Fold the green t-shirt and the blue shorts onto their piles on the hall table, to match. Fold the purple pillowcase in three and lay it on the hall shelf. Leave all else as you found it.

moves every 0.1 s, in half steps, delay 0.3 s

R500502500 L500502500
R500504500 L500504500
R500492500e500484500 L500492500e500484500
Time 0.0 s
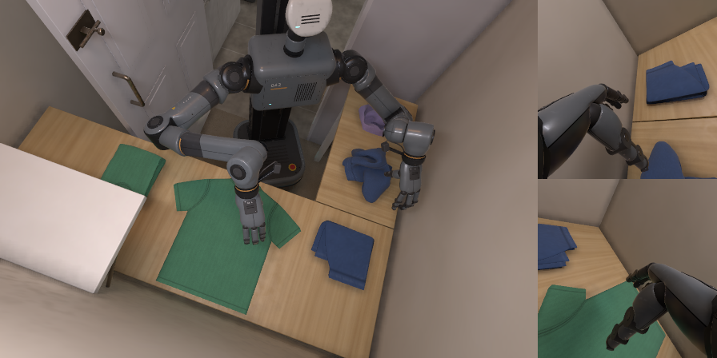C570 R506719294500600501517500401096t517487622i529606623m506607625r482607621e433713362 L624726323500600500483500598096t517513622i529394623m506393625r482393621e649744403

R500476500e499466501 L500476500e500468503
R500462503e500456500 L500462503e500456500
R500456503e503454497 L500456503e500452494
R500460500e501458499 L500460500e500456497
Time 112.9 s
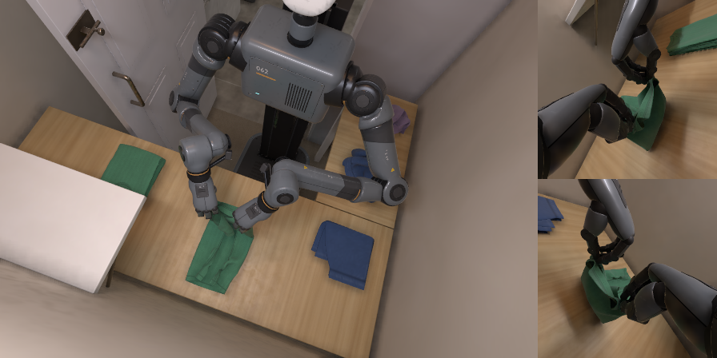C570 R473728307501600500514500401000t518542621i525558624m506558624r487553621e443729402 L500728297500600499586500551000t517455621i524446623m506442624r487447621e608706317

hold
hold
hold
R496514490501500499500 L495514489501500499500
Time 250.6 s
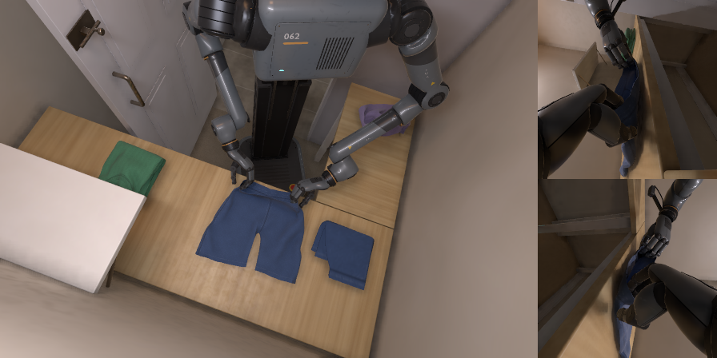C570 R493765339478568430594496467021t517528624i525565624m506565624r486566621e461676444 L550765320470566432594531488011t517467623i525439624m506439624r486436621e641684391

R508500523501500499500 L508500520501500499500t500505500i501493500m500496500r500495500
R508500523t500499500r500501500 L508498520m500497500
R506498521503500500500 L506498521i500497500r500499501
R505496520t500499500 L508496520501502499500t500502500
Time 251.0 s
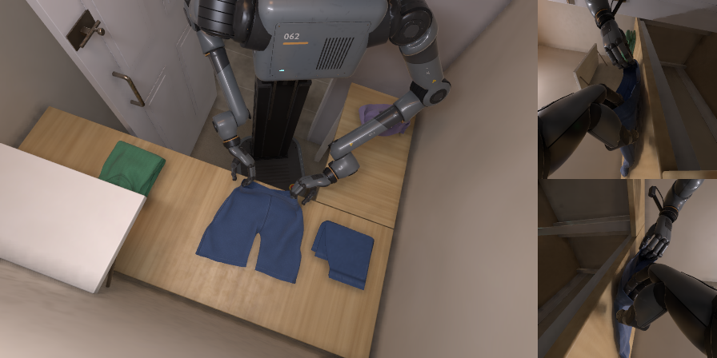C570 R494764343478568430594496467028t517525624i526569624m506569624r485569621e462675446 L551764323470567432594531488025t517473623i526430625m506433624r485427620e642683393

R505494514501500499500 L505494517504502499500r500502501
R505492509503500497500t500498500i500502500m500501500r500501500 L504494513506500500500t500502500m500499500r500501500
R503488503509502495500 L505488509508498500500i500502500r500501500
R499480499512506492500t500498500m500502500r500502500 L503480506511496500500t500502500i500501500m500498500
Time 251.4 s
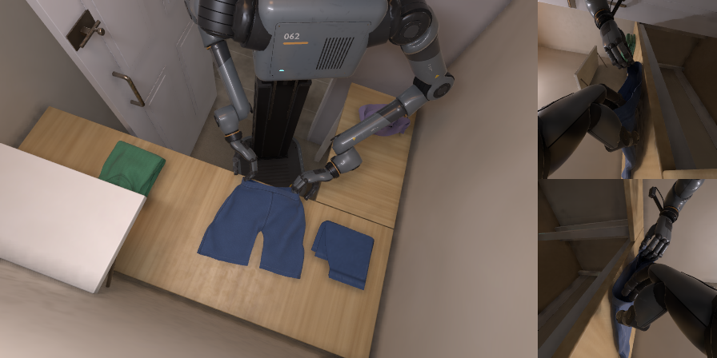C570 R496761348479569431594496467029t516524623i526569624m506570624r485570621e463670450 L552761328470568433595530488031t517476623i526427625m506430624r485426621e645681398

R497472497515510486500 L503474503517494501500i500501500
R499470496517512484500t500498500i500501500m500502500r500502500 L506472503523492501500
R499476496515510486500 L504478502518494502500t500501500m500499500
R500484497509506489500 L503486500513496502500
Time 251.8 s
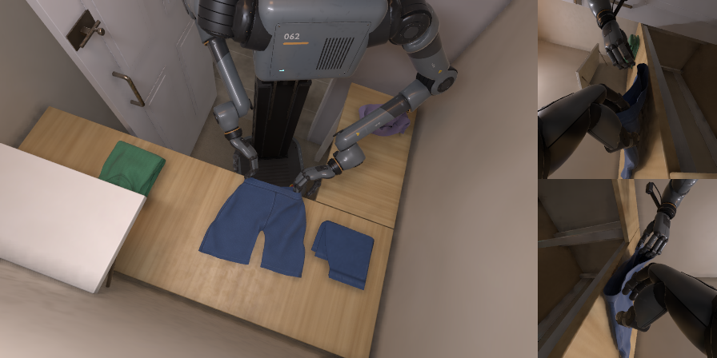C570 R496757348480575437593494464033t516522623i526571624m506571624r485571621e461668451 L553757329471573438595531493033t517478623i526428625m506429624r485427621e646679402

R500496497504504493500
L500504500
R501506499500500500500
hold
